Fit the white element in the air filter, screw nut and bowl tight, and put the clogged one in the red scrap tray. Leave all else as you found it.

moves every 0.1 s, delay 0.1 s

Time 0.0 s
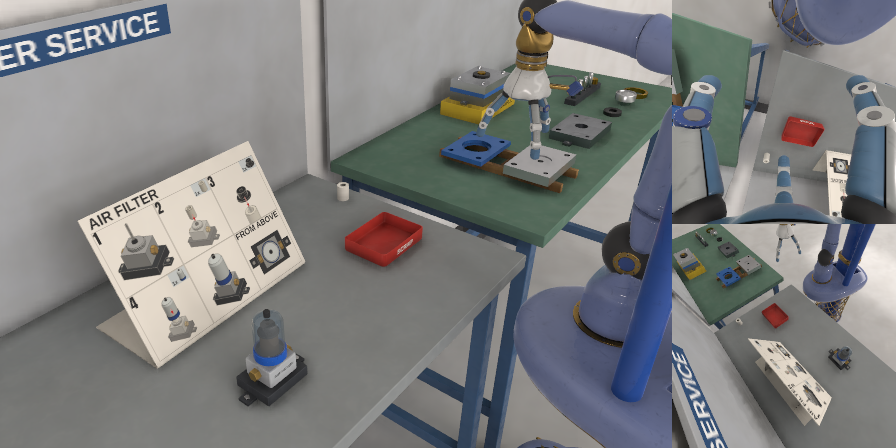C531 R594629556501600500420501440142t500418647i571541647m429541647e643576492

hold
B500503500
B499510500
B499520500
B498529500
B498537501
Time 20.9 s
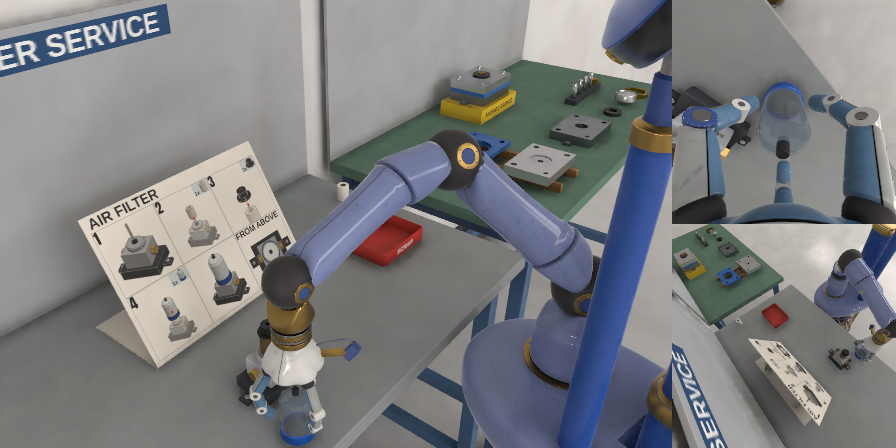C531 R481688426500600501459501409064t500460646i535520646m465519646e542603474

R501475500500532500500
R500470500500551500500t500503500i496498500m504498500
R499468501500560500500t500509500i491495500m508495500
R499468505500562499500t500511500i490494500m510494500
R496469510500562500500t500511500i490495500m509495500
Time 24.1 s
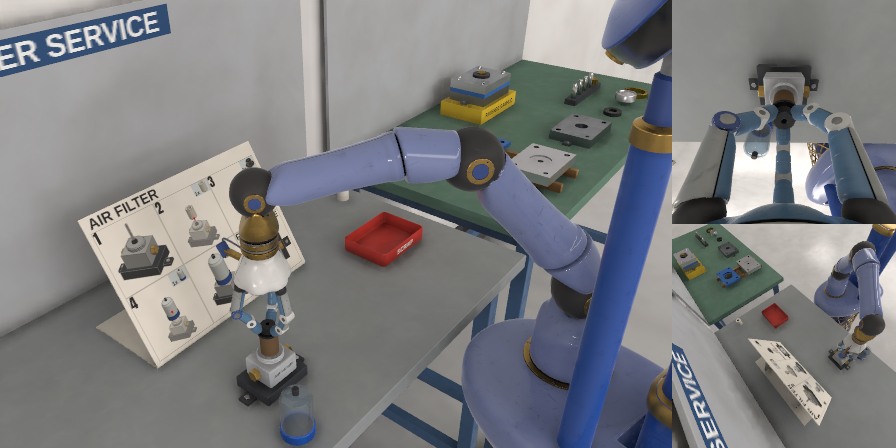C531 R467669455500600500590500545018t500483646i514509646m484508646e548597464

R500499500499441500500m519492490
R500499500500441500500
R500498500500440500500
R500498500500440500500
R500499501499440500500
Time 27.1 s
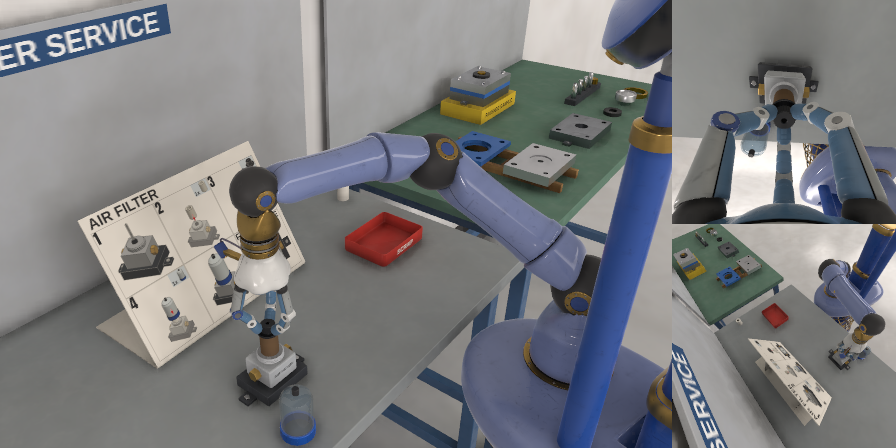C531 R467668455500600500590501543020t500482646i515509647m484509646e539613494

Rt500498500i502500500m499501500
Rt500498500i502501500m499502500
Rt500496500i503502500m498502499
Rt500498500m498502499
R501500499500507500500i502501500
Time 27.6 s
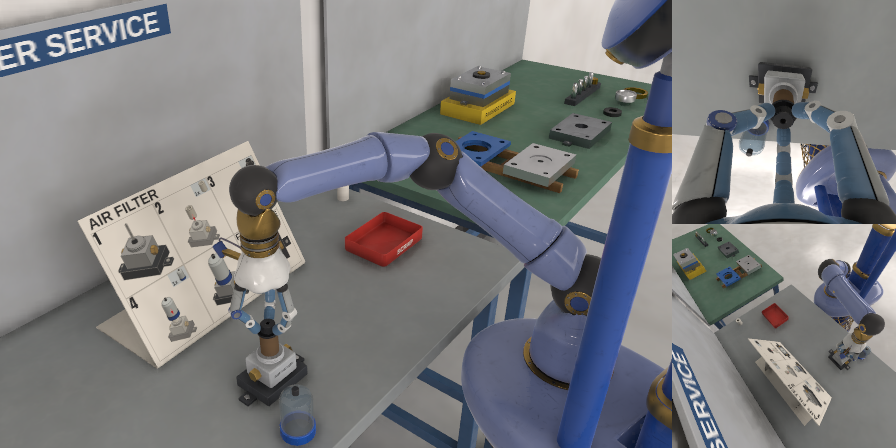C531 R467668456500600500590501544026t500479646i518510647m481510647e539613494

R501500500500529500500i502501500m499501500e502497499
R500500500500549500500t500499500i501501500
R500500500500558500500
R500499499500560500500
R500499500500560500500m499500501
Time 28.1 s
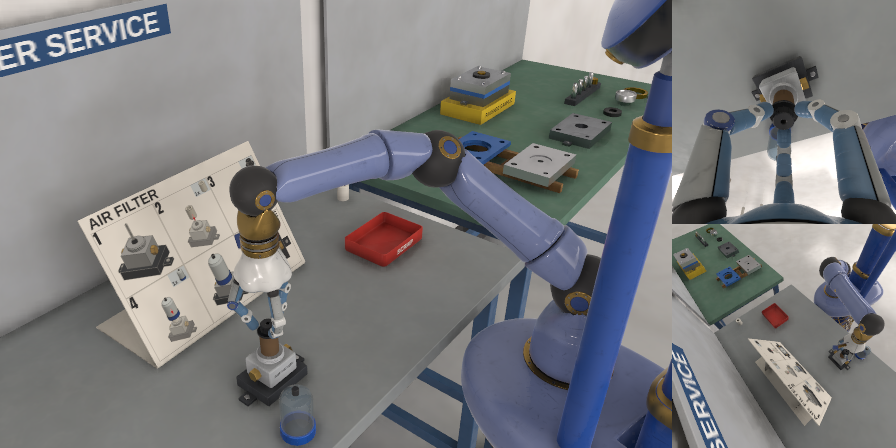C531 R467668456500600500599500487031t500477646i520511647m480512646e540610492

R500499500500560500500e504492493
R500500499500560500500
R501500500500560500500
R501499500500560500500
R500499500500560500500
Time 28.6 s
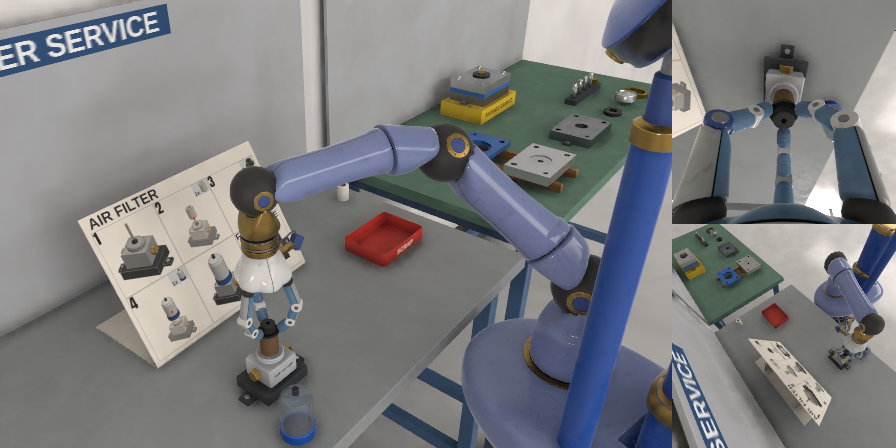C531 R468668456500600501535501406032t500477646i520511647m479512647e543605487

R500500500500560500500
R500500500500560500500
R500500500500559500500e502496492
R499500500500559500500
R499500500500559500500
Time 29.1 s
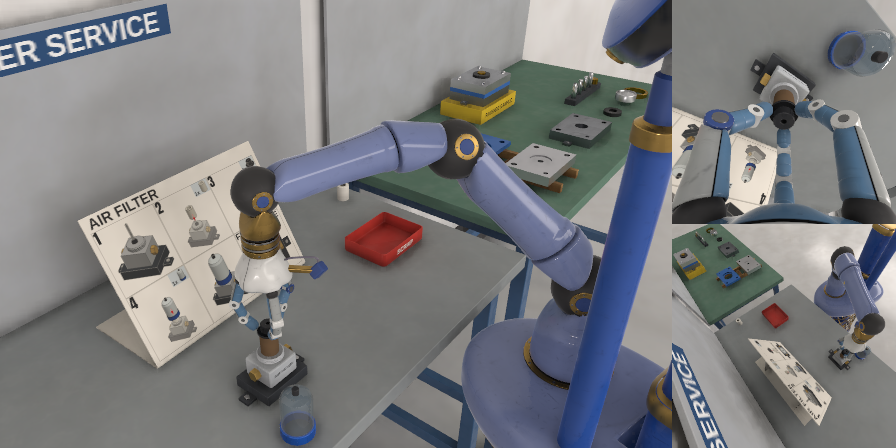C531 R468668455500600501433501426032t500477646i520511647m479512647e545602482

R500499500500560500500
R501499500500560500500
R501499500500560500500
R500499501500560500500
R500500501500560500500
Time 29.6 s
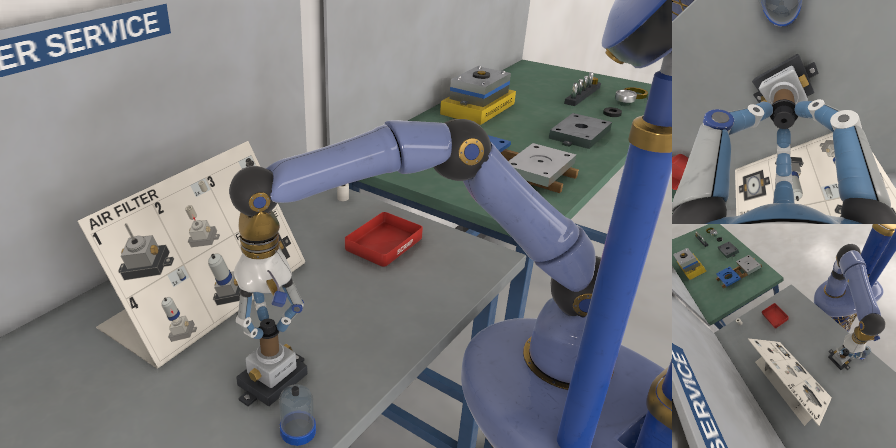C531 R468668455501600500403501524032t500477646i520511647m479512647e546599476

R500500500500560501500
R500499500500559501500
R500499500500559500500e501499494
R500500500500560500500
R501500500500560500500
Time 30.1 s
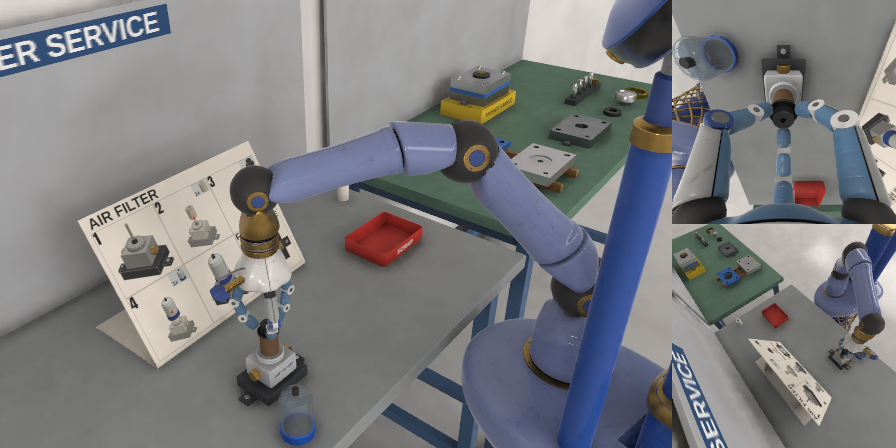C531 R467668455500600499475501597032t500477646i520511647m479512647e547598471

R501500500500560500500
R500500500500560500500
R500500500500560500500
R500499500500560500500
R501500500500552500500t500503501i496498500m504498500
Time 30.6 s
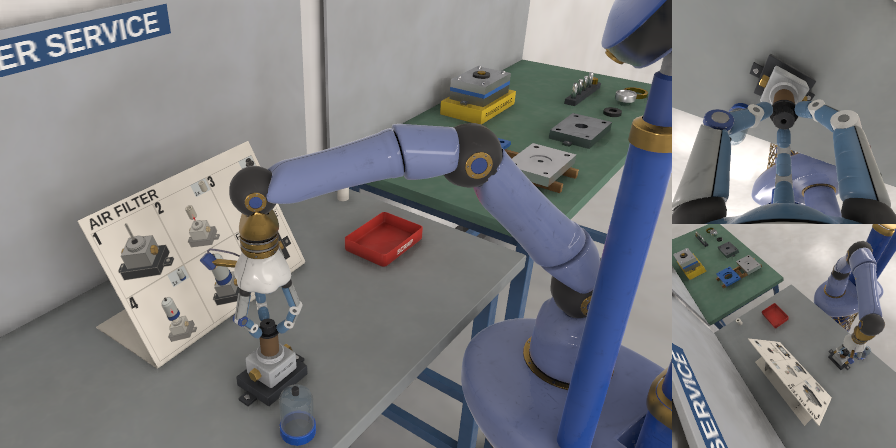C531 R467668455500600499574501567032t500477646i520511647m479512647e548597466

R500500500501530500500t500504501i495498500m505497500
R500500500501510500500t500505500i495498500m505497500
R500500500500501500500t500506500i495497500m505497500
R501500500t500506500i495497500m505497500
R501500500500500500500t500503498i497498498m504498498
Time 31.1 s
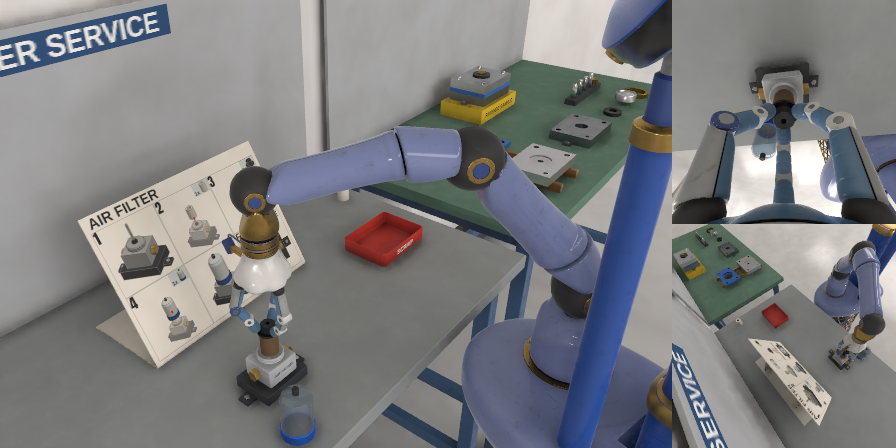C531 R467668455499600500597501524022t500481647i516509647m483509647e548597464

Rt500508495i490494494m511494494
Rt500514492i483491489m518490489
Rt500516492i481490488m519489488
R500499500500493500500
R500499500500471500500i482490489m518490489
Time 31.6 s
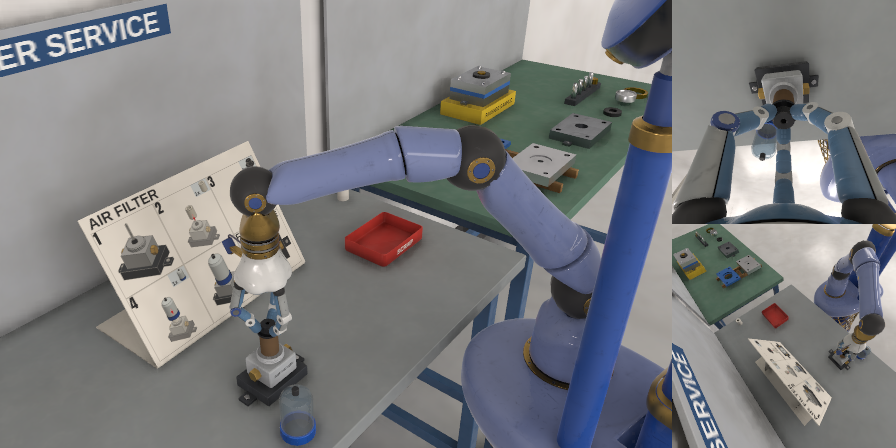C531 R467668455499600500597501524019t500482646i515508646m485508646e548597464

R500499500500451500500
R500499501500442500500
R500499501500440500500
R500499501500440500500i483488489m520492489
R500499501500441500500
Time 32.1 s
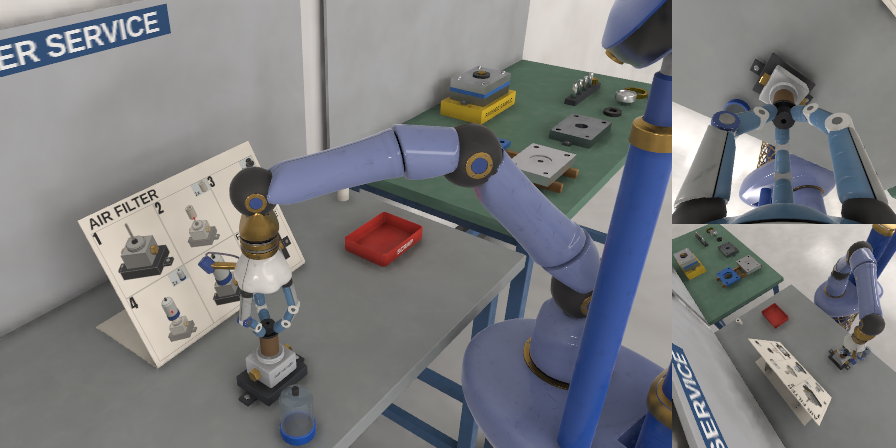C531 R467668455500600500550500587018t500482646i514509646m484506646e548597467

R500499501500441500500
R500499501500441500500
R500499501500440500500i484487490m520494490
R500499501500440500500
R500499501500440500500
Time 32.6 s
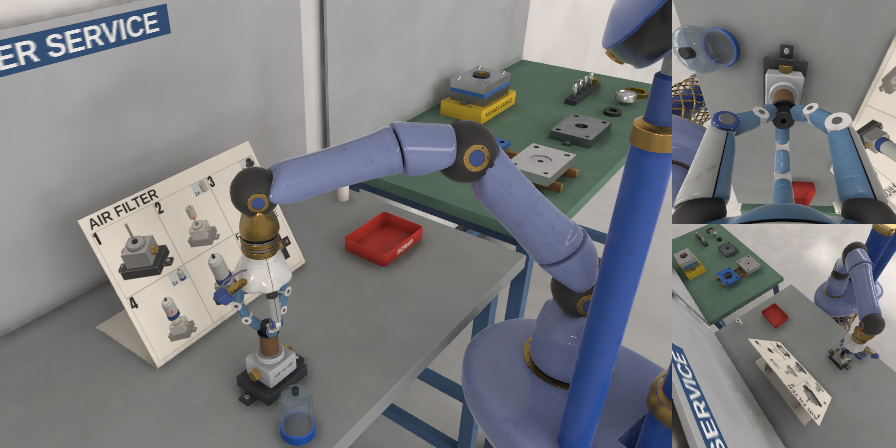C531 R467668455500600500447500585018t500482646i514509646m485507646e547598472

R499499500500440499500
R499499500500440499500e495506513
R500499500500440500500
R500499500499440500500
R500499500500441500500
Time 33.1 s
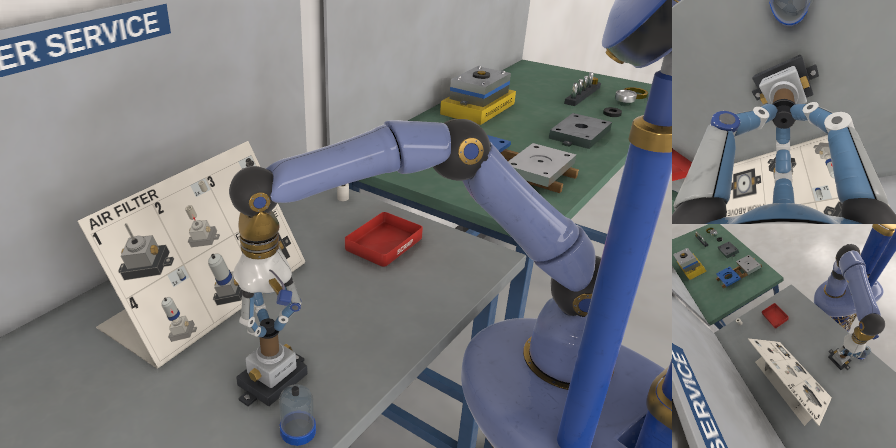C531 R468668455500600500400500493018t500482646i515508646m486507646e546600478

R500499500500440500500
R500499500500440500500
R500499500500441500500
R500499500500440500500
R500499500500440500500i482487489e495509511
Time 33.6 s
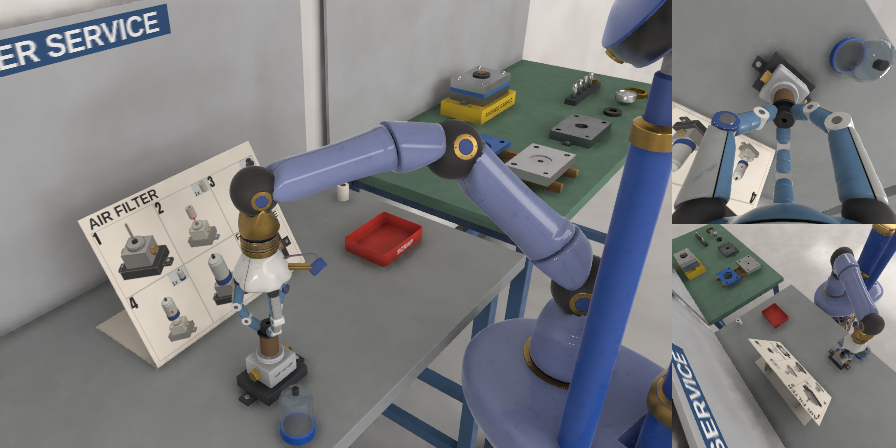C531 R468668456500600500459500409018t500482646i515508646m486507646e544602483

R500499500501440500500
R501499500501440500500
R501499500500440500500
R501499500500440500500
R501499501500441500500
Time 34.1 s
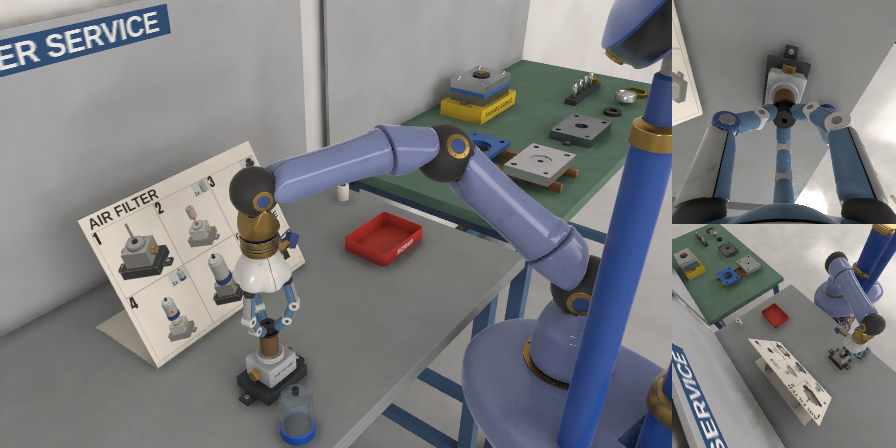C531 R467668456500600501562501421018t500483646i515509647m486508646e542606488

R501499501500440500500e495510511
R501499501500441500500
R501499501500440500500
R500499501500448500500t500510496i488491493m513496494
R500499501500468500500t500502499i497498499m503499499
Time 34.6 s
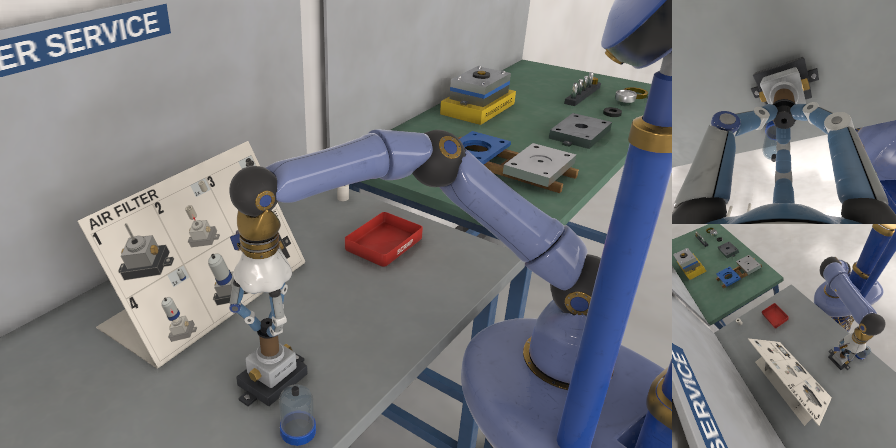C531 R467668455499600500599501517018t500483646i515509647m485507646e540611492

R500499501500488500500t500499500i501500500m500501500
Rt500499500i502500500m499501500
R500500500t500499500i502501500
Rt500498499i502501499m499502499
Rt500495499i504503499m496504499
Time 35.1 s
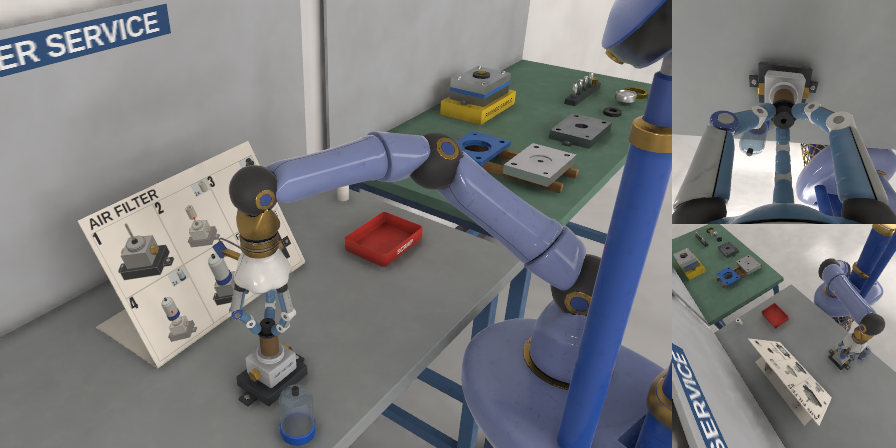C531 R467668455500600500590500544023t500480647i517510647m482508647e539612493

Ri504502500m496504499
R500499500500507500500t500498500m497503500
R500499500500529500500t500500501e502497499
R501500500500549501500
R501500500500558500500
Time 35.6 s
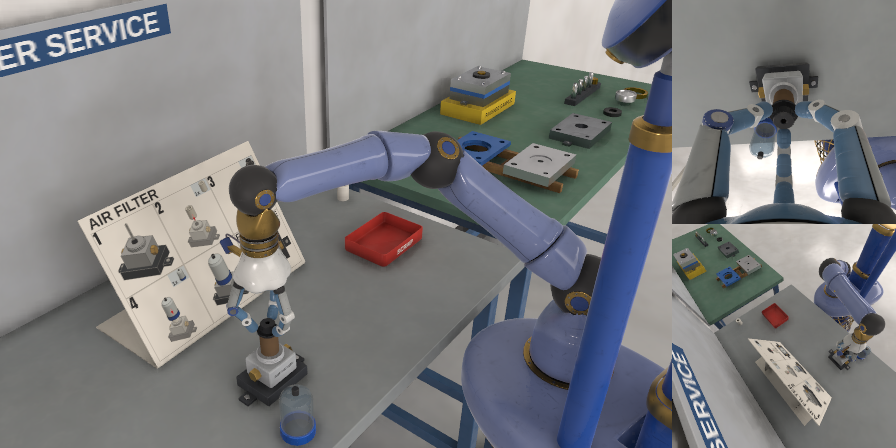C531 R467668456499600500598501518032t500476646i520512647m479512646e539612493

R501499500500560500500
R500499500500560500500
R500500500500560500500e504493492
R500499499500560500500
R500499500500560500500
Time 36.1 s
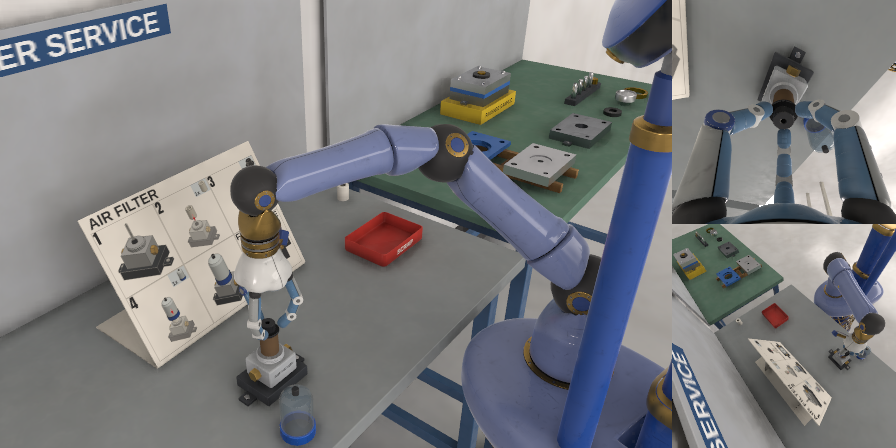C531 R468668456499600501562501422032t500476647i521512647m479512646e542606489

R500499500500559500500
R500500501500560500500
R500500500500560500500
R500499500500560500500e503495492
R500499500500560500500
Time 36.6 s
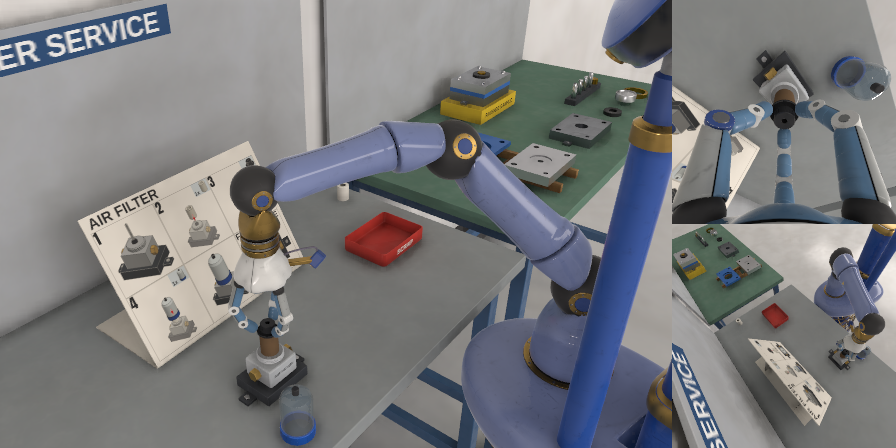C531 R468668455500600501460501408032t500476647i521512647m479512646e544602483

R500500501500559500500
R500500500500559500500
R500500500500560500500
R500499500500560500500
R501499500500560500500
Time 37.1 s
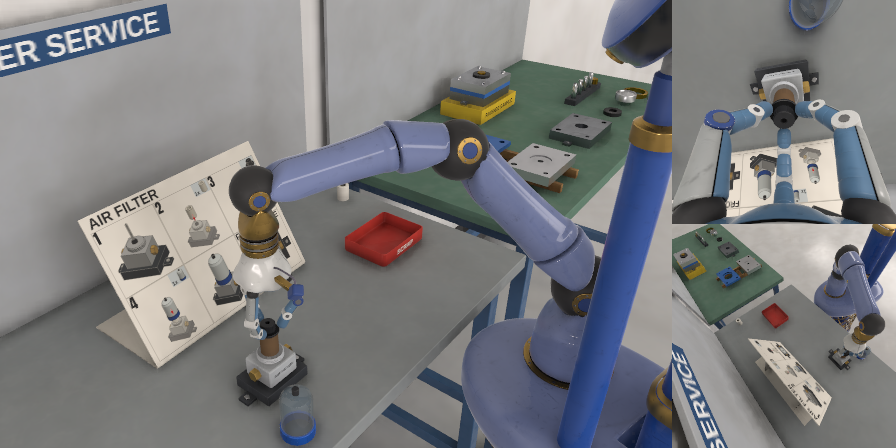C531 R468668455501600500400501492032t500476647i521512647m479512646e545600478

R501500500500560501500
R500500501500560501500
R500499500500559500500
R500500500500559500500e501499493
R500500499500559500500
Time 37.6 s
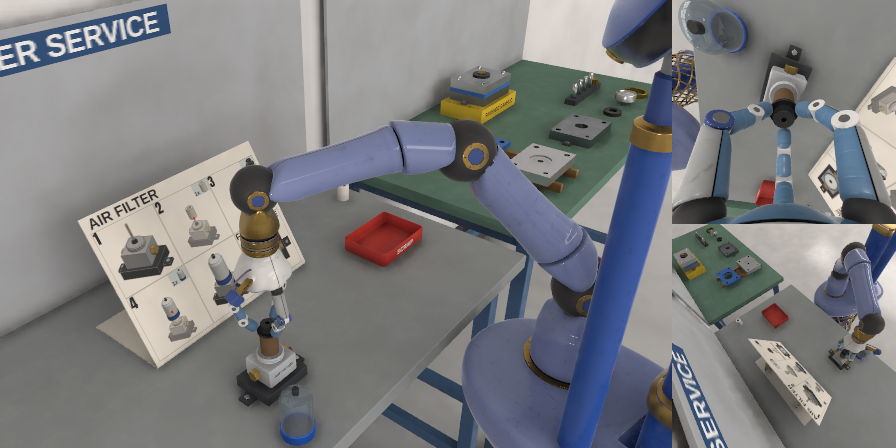C531 R467668455501600499446501584032t500476647i521512647m479512646e547598472

R501500500500560500500
R500499500500560500500
R500500500500560500500
R500500500500560500500
R501500500500559500500
